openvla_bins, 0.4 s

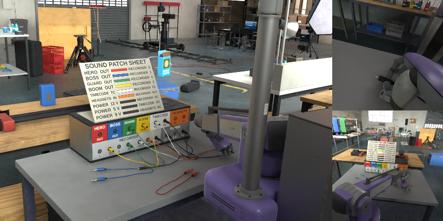R 329 229 1899, 36 79 50, 54 26 -80, 0, tips 17 36 105, 21 56 103, 7 33 71, -8 29 65, -17 31 57. Base. Camera 751, 4 -96 -28

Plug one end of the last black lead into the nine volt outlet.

171 117 143 128 126 128 1 128 128 128 128 128 128 128 128 128 128 128 128 128 128 128 128 128 128
